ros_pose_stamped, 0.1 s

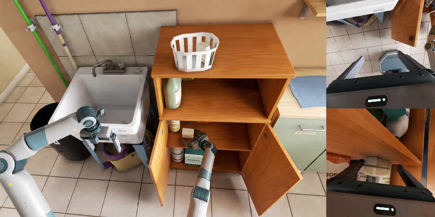R 918 -220 25, 68 61 -42, -67 75 0, 128. L 515 178 495, 0 0 -100, 0 -100 0, 128. Camera 43 -238 1385, 63 13 -76, 10 -99 -9
right_pose: {position: {x: 0.9177, y: -0.2205, z: 0.0254}, orientation: {x: -0.299, y: 0.787, z: 0.194, w: 0.503}}
right_gripper: {position: 0.1280}
left_pose: {position: {x: 0.5149, y: 0.1780, z: 0.4950}, orientation: {x: -1.000, y: 0.000, z: 0.000, w: 0.000}}
left_gripper: {position: 0.1280}

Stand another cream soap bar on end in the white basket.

right_pose: {position: {x: 0.9053, y: -0.2156, z: 0.0232}, orientation: {x: -0.287, y: 0.795, z: 0.182, w: 0.503}}
left_pose: {position: {x: 0.5147, y: 0.1780, z: 0.4951}, orientation: {x: -1.000, y: 0.000, z: 0.000, w: 0.000}}
